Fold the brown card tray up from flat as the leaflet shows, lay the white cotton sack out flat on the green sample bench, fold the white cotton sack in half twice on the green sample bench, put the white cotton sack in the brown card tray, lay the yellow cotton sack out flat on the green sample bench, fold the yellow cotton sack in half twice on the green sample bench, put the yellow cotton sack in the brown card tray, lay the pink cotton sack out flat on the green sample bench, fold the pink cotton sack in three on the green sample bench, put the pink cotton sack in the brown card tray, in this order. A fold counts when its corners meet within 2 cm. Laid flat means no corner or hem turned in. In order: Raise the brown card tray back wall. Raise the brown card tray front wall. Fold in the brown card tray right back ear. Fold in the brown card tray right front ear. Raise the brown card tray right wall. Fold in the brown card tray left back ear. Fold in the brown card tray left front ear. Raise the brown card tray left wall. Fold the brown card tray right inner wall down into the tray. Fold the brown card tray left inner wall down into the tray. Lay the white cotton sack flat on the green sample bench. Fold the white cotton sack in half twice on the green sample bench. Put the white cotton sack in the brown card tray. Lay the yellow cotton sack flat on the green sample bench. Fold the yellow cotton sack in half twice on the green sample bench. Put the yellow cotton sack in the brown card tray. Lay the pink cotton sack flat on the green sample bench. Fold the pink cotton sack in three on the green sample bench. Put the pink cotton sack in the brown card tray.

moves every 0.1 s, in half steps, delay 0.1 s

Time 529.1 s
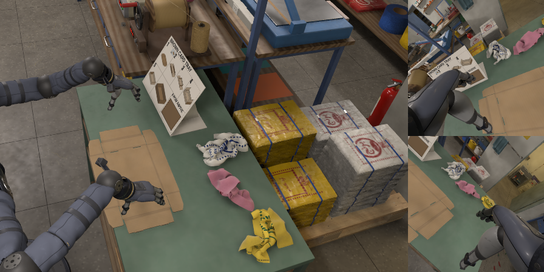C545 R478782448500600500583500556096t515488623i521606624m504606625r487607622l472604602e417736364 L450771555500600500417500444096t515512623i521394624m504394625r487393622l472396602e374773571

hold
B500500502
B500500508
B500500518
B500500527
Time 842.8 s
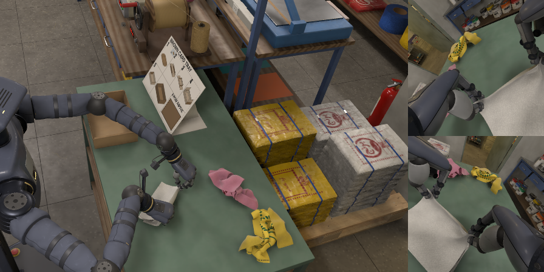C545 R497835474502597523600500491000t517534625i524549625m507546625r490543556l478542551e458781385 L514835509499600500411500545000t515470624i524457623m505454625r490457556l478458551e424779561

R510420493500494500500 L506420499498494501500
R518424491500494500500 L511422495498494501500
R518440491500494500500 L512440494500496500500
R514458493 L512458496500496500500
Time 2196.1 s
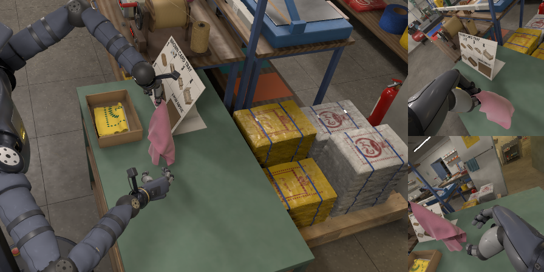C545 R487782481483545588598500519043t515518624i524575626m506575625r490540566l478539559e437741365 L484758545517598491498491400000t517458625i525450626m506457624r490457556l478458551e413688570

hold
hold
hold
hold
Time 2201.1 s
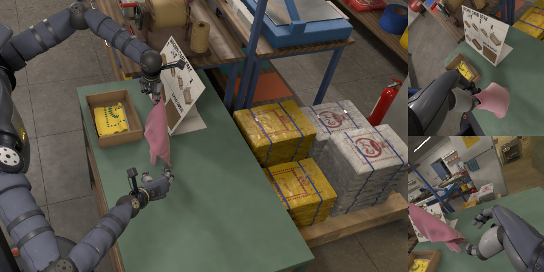C545 R487782481483545588598500519043t515518624i524575626m506575625r490540566l478539559e437741365 L482757546512595470519468407000t517457625i525450626m506457624r490457556l478458551e412694576

L491478505474484506500
L491486505471484506500
L491492505471484506500
L491496505471484504500e483508524
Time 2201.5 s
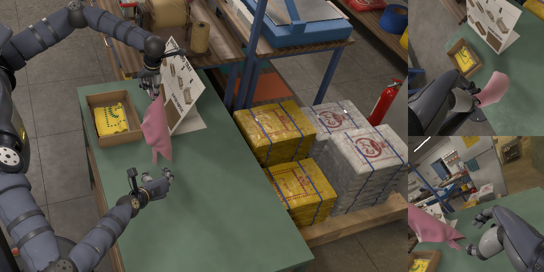C545 R487782481483545588598500519043t515518624i524575626m506575625r490540566l478539559e437741365 L480752546513587453532451419000t517457624i525450626m506457624r490457556l478458551e410696581

L491498505471484504500e482514527
L491496505472484503500e483522529
L490498503472484503500e481520528
L490500503471484501500
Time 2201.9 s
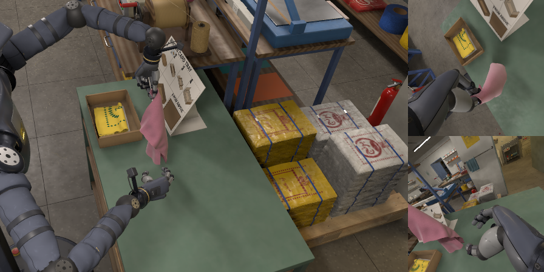C545 R487782481483545588598500519043t515518624i524575626m506575625r490540566l478539559e437741365 L478751547517576437543437436000t518457624i525449626m506457624r490457556l478458551e406699587

L490500503471484501500
L490502503470484499500
L491506500471484497500
L493508499476484497500
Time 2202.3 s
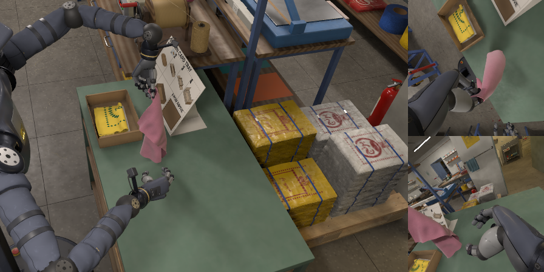C545 R487782481483545588598500519043t515518624i524575626m506575625r490540566l478539559e437741365 L477751546526560425549425457000t518457624i525449626m506457624r490457556l478458551e401704594

L494512501479486497500
L496516500483488497500
L496520500487492497500
L497524499492496497500
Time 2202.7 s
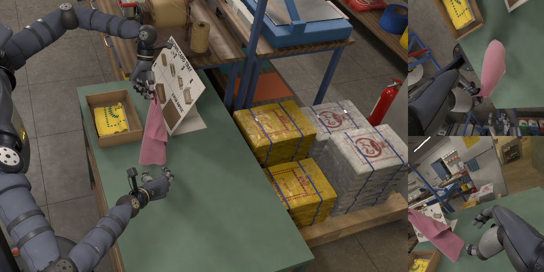C545 R487782481483545588598500519043t515518624i524575626m506575625r490540566l478539559e437741365 L476753546535548420551419473000t518457624i525449626m506457624r490457556l478458551e396710599

L500528500
L500530500
L500530500
L500528500
